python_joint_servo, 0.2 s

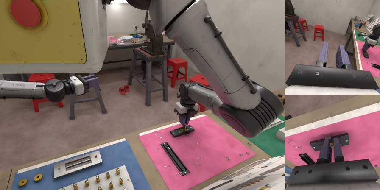R joints -26 41 3 101 39 -74 -8, 250 -473 50, 0 0 -100, 24 -97 0, 10. L joints 28 32 -85 107 -83 -25 116, 372 -43 221, 56 -83 0, -83 -56 0, 24. Torso joints 546. Base. Camera -339 -189 554, 86 -11 -51, -10 -99 3
right.servo_j([-0.457, 0.719, 0.046, 1.764, 0.685, -1.296, -0.141])
right.gripper.move(0.010)
left.servo_j([0.484, 0.559, -1.483, 1.870, -1.456, -0.433, 2.030])
left.gripper.move(0.024)
torso.move(0.546)
base.move(0.000, 0.000, 0.000)

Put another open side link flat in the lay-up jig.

right.servo_j([-0.445, 0.732, 0.015, 1.754, 0.696, -1.278, -0.203])
right.gripper.move(0.009)
